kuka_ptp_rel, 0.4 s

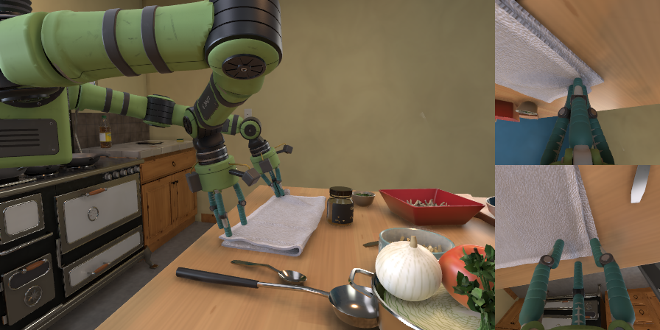R joints 98 41 -118 127 -113 70 128, 414 -145 39, 24 -3 -97, -59 -80 -12, 46. L joints 78 9 -90 41 76 -57 -118, 706 90 24, 40 -10 -91, -40 88 -28, 4. Torso joints 808. Camera 121 -745 271, 48 86 -15, 87 -49 0

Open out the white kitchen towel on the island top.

R: PTP_REL {A1 -1.24, A2 -0.27, A3 -0.31, A4 -0.58, A5 -1.35, A6 -0.41, A7 0.33}
L: PTP_REL {A1 0.00, A2 -0.04, A3 0.01, A4 -0.07, A5 0.01, A6 0.00, A7 -0.03}
L: GRIP(0.0)
